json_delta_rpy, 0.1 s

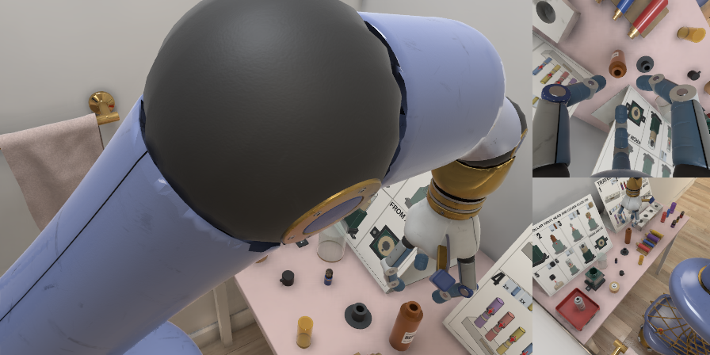R 539 42 171, -1 0 -100, -34 94 1, 44, tips 0 -30 147, 26 15 147, -26 15 146. Base. Camera 223 -201 641, 26 72 -64, 94 -34 -1

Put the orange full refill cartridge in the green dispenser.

{"arm": {"position": {"x": 0.2, "y": -0.7, "z": -7.3}, "rotation": {"roll": 0.3, "pitch": 0.0, "yaw": 0.0}}}
